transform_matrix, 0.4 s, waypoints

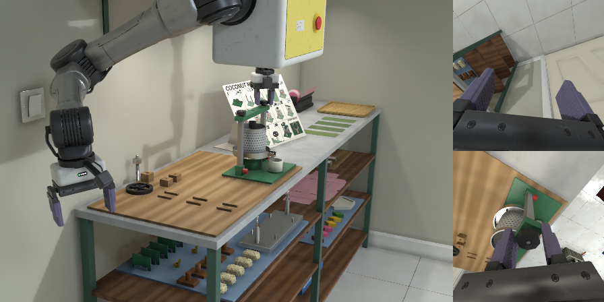R 274 -595 248, 0 0 -100, -77 -64 0, 38. L 168 516 228, -3 -9 -100, 53 84 -9, 94. Base. Camera -572 1347 668, 44 -85 -28, -89 -46 2
right matrix: 0.639 -0.769 0.001 0.274 -0.769 -0.639 0.000 -0.595 0.001 -0.001 -1.000 0.248; gripper: 0.038
left matrix: -0.845 0.534 -0.035 0.168 0.535 0.841 -0.085 0.516 -0.016 -0.091 -0.996 0.228; gripper: 0.094
base: 0.000 0.000 0.000

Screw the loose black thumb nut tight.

right gripper: 0.021
